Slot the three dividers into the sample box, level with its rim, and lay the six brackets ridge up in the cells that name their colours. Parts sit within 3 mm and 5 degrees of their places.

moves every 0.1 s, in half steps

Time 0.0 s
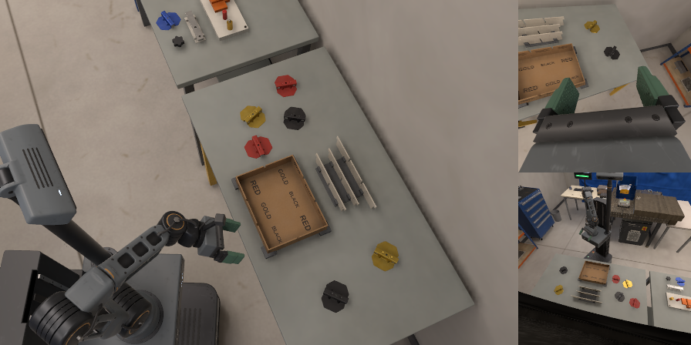C567 R494826335588548493511466407094e402767278

hold
B501500502
B502500508
B504500518
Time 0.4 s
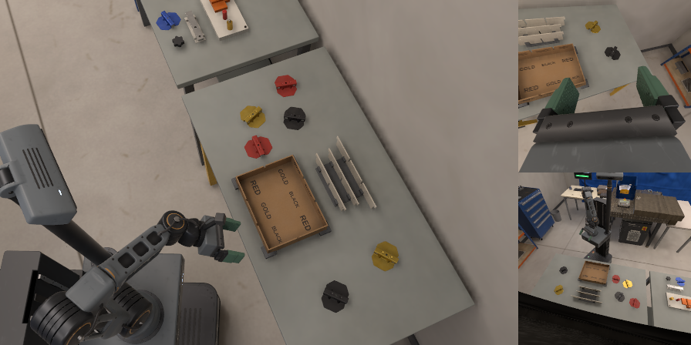C567 R494826336588548494512466407094e403767278

B506500528
B507500536
B509500544
R499500502 B511501552
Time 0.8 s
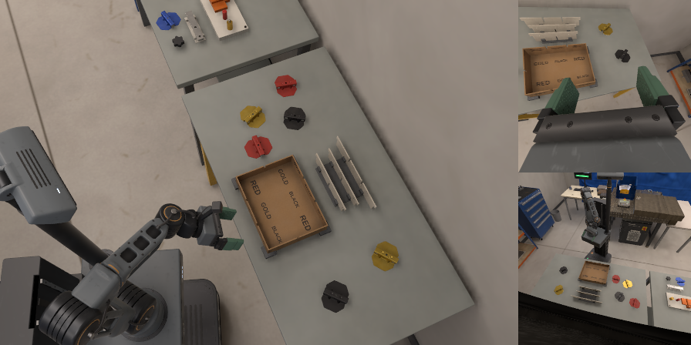C567 R492826345588548502521466408094e407767278

B513501559
B514501565
B516501569
B517501574
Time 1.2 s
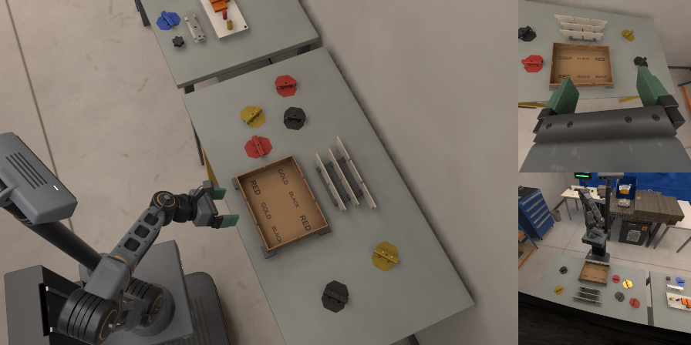C567 R487826362586548518537466414094e416767280

B518501579
B518501582
B518502585
R500500500 B518502586
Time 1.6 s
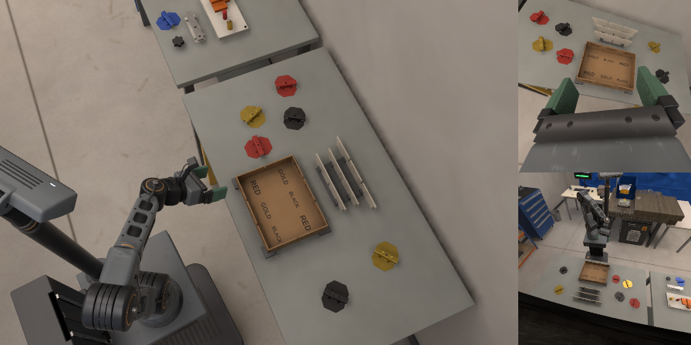C567 R474826383578548541559466427094e427767285

B519502586
B519502584
B519502582
B518502580
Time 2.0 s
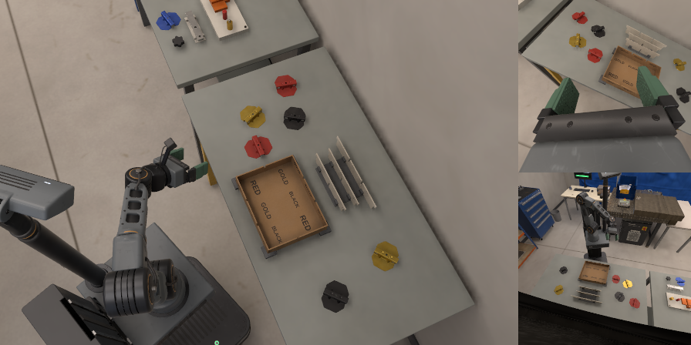C567 R458826400566548558575466443094e436767293

B517501576
B516501573
B515501567
B514501563
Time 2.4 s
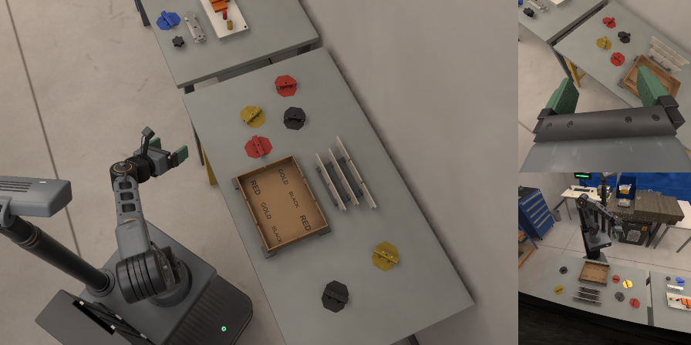C567 R442826410552548571585466460094e442767301

B512501556
B510501549
B509501540
R502500499 B507501532
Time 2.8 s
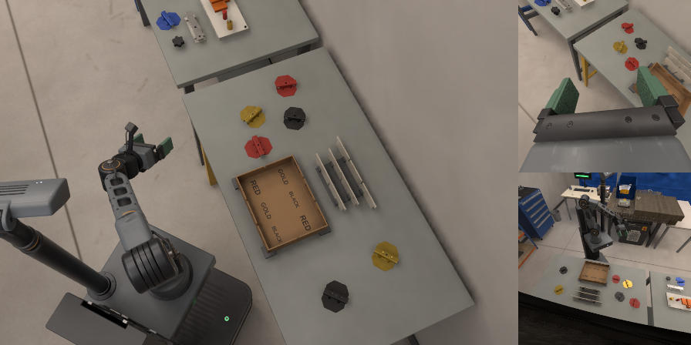C567 R431826414543548577589466471094e445767308

B505501524
B503501515
hold
R502500501
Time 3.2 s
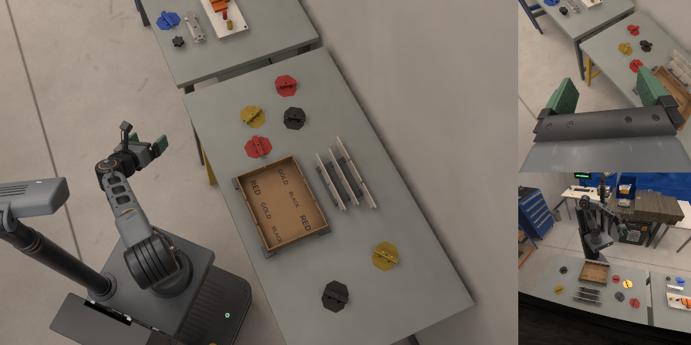C567 R427826416539548579591466475094e446767310

hold
hold
hold
B502500503
B510500513
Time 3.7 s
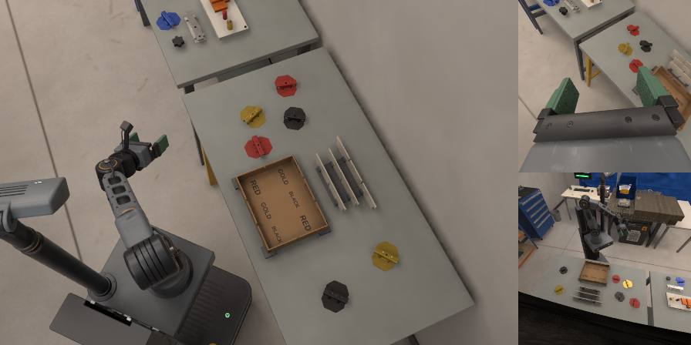C567 R427826416539548579591466475094e446767310

B521500527
B531501539
B540502549
R498500501 B547502559
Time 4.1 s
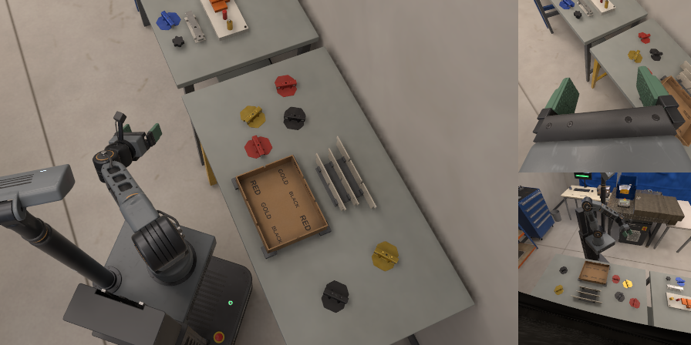C567 R419826426530548583593466486094e451767323

B554503567
B558503574
B559504576
B559504576
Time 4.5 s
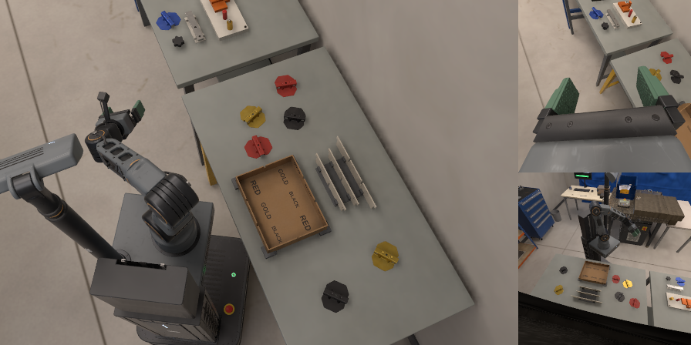C567 R406826442515548587594466503094e455767350

B555504572
B550503565
B543502556
R500500500 B535502544
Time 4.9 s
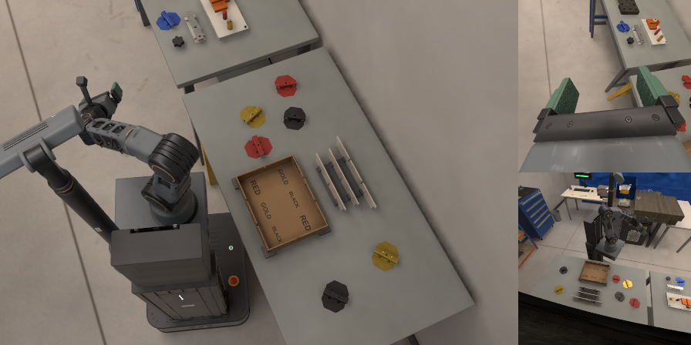C567 R387826455496548588591466522094e454767374

B525501533
B515501519
hold
R503498497
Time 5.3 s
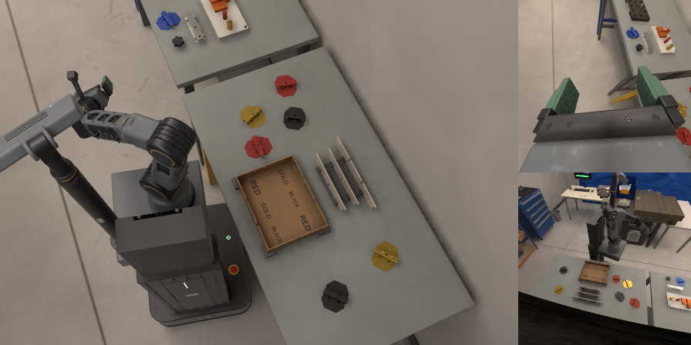C567 R378826461490548587589466529094e453767382

R502500499
hold
hold
hold
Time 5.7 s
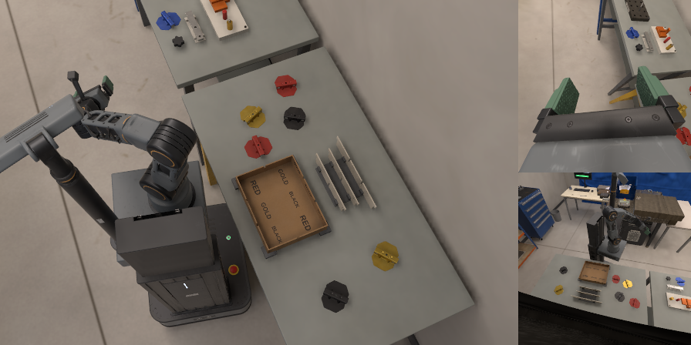C567 R379826460490548587589466529094e453767382

hold
hold
hold
hold
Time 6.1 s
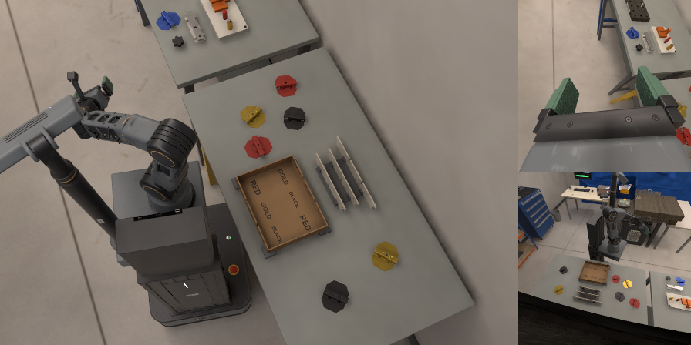C567 R379826460489548587589466529094e453767382

R507500504500502500500
R519502509500508500500
R547506519498518501500
R578510531498530501500
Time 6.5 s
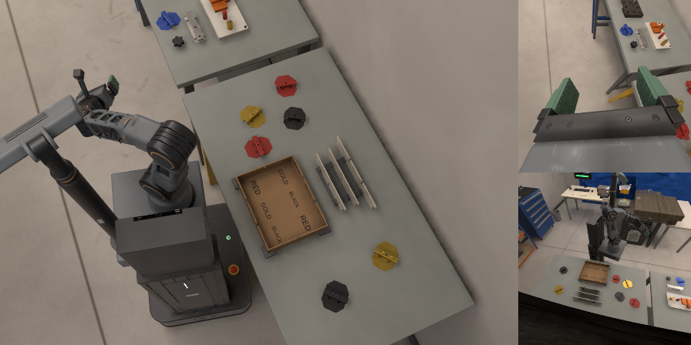C567 R385827463497548587592467522094e453767381

R610516541496542501500
R630522545494552500494
R638528543493556498500
R638534536491558497488
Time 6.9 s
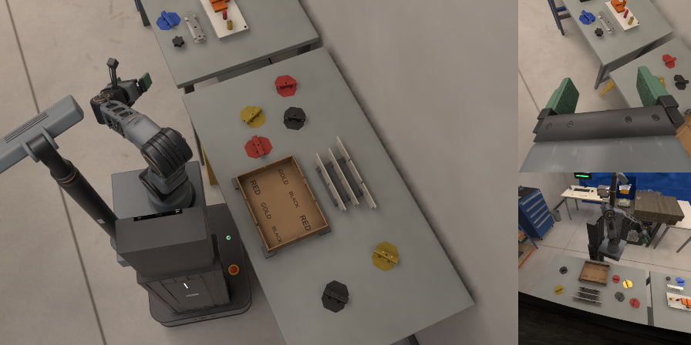C567 R412832472528552581594467489094e450767376

R636540531488560493500
R635542527488560493485
R635544521486560494500
R634542515486558496494
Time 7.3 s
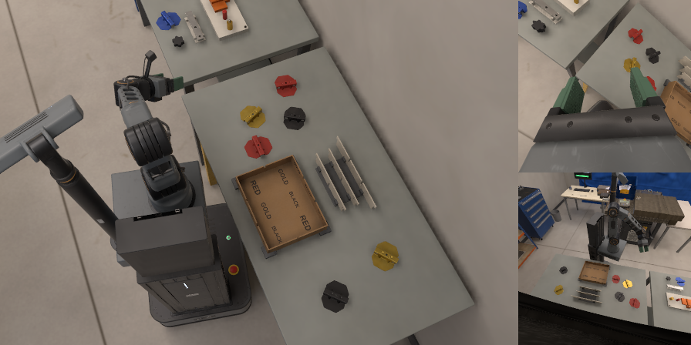C567 R440841477559558557581460456071e439765382

R628540508486558496500
R628542504486558496493
R625544499489556497500
R624542495489554499494
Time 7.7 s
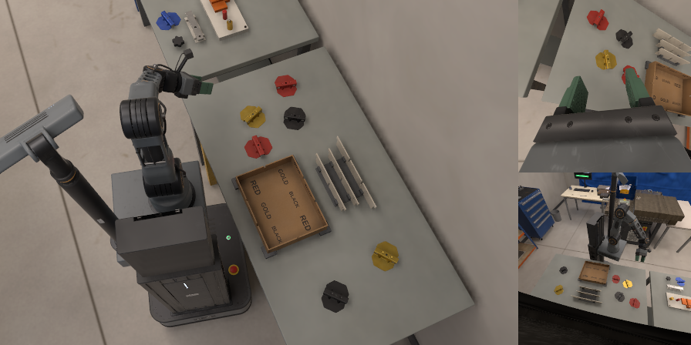C567 R463849477575560528560455434062e434764399

R621542492491554498500
R619542488491552498494
R618542482494550500500
R616542476496548501493
